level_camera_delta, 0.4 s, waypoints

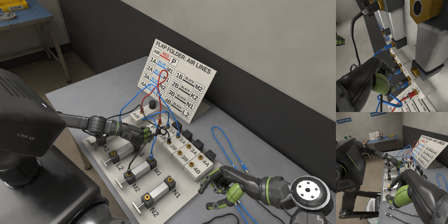R 126 523 223, -66 71 -24, -34 0 94, 13, tips 15 27 124, 15 67 126, 7 43 74, -10 40 66, -22 39 59. L -39 726 589, 68 34 65, -67 -9 74, 12, tips 15 -28 124, 16 -66 125, 6 -43 74, -10 -40 66, -21 -39 60. Base. Camera 826, 4 71 70, 100 -6 0

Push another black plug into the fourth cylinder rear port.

R501501500500500500501t500500500i500500500m500500500r500500500l500500500 L524514522500500500501t500500500i500500500m500500500l500500499 B500500500
